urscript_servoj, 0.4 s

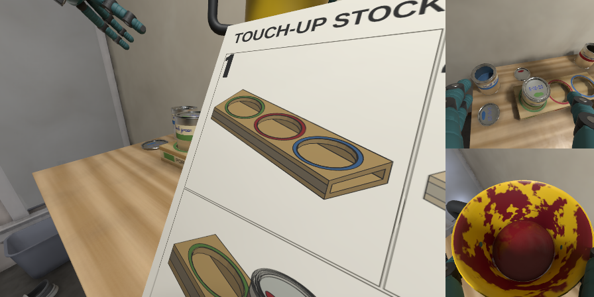R joints 103 40 -55 104 72 -71 143, 493 97 345, 53 54 -65, 64 -76 -12, 115, tips 0 -62 147, 12 76 144, -12 65 147. L joints 20 77 28 106 -88 78 -95, 477 429 314, 72 -33 -61, -43 -91 0, 126, tips 0 75 145, 12 -74 147, -12 -74 147. Torso joints 481. Base. Head 28 22. Camera 191 43 214, 82 44 -37, 47 -88 0
servoj([1.7926, 0.7038, -0.9590, 1.8173, 1.2502, -1.2387, 2.5041]) # right
rq_move(22) # right
set_thumb([0.000, -0.062, 0.147]) # right
set_index([0.012, 0.076, 0.144]) # right
set_middle([-0.012, 0.065, 0.147]) # right
servoj([0.3495, 1.3512, 0.4837, 1.8509, -1.5321, 1.3622, -1.6561]) # left
rq_move(0) # left
set_thumb([0.000, 0.075, 0.145]) # left
set_index([0.012, -0.074, 0.147]) # left
set_middle([-0.012, -0.074, 0.147]) # left
set_torso([0.481])
set_base([0.000, 0.000, 0.0000])
set_head([0.4902, 0.3840])

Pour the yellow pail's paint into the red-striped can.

servoj([1.7952, 0.7016, -0.9585, 1.8197, 1.2481, -1.2399, 2.5094]) # right
rq_move(52) # right
set_thumb([0.000, -0.031, 0.146]) # right
set_index([0.012, 0.072, 0.146]) # right
set_middle([-0.012, 0.029, 0.148]) # right
servoj([0.3430, 1.3483, 0.4915, 1.8502, -1.5310, 1.3649, -1.6601]) # left
set_base([0.019, -0.047, 0.0356])
